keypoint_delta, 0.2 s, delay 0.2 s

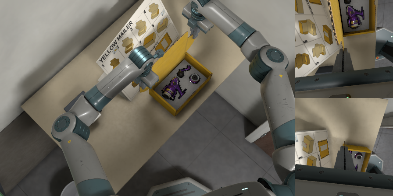R 185 1353 731, 0 100 0, 71 0 -70, 2. L -34 1352 499, 0 100 0, 73 0 -68, 2. Base. Camera 2368, -1 95 31, 100 1 0

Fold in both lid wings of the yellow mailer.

R512499484508501500490501498 L516500492500500510499500492 B500500500
